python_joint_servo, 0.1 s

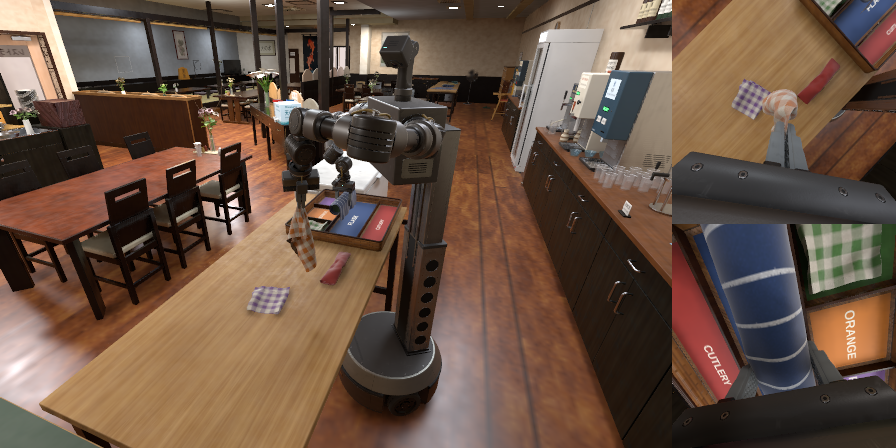R joints 62 67 -122 140 -52 -49 91, 184 -368 132, 0 0 -100, 84 -55 0, 59. L joints 106 49 -98 117 -72 18 72, 471 239 406, -1 -31 -95, -100 1 0, 2. Torso joints 918. Base. Camera 567 1246 841, -19 -87 -45, -98 21 0
right.servo_j([1.079, 1.178, -2.134, 2.440, -0.907, -0.859, 1.589])
right.gripper.move(0.059)
left.servo_j([1.848, 0.849, -1.704, 2.048, -1.249, 0.309, 1.261])
left.gripper.move(0.002)
torso.move(0.918)
base.move(0.000, 0.000, 0.000)

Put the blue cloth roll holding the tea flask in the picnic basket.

right.servo_j([1.030, 1.264, -2.126, 2.430, -0.809, -0.862, 1.434])
right.gripper.move(0.049)
left.servo_j([1.848, 0.850, -1.705, 2.044, -1.249, 0.310, 1.255])
left.gripper.move(0.000)
